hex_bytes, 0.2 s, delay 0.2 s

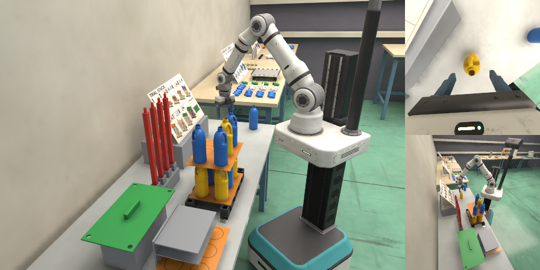R 104 678 1668, 0 100 0, 88 0 48, 80. Base. Camera 868, -2 43 90, 100 5 0

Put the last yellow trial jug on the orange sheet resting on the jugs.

8127EE9048037F97BC45F800800800
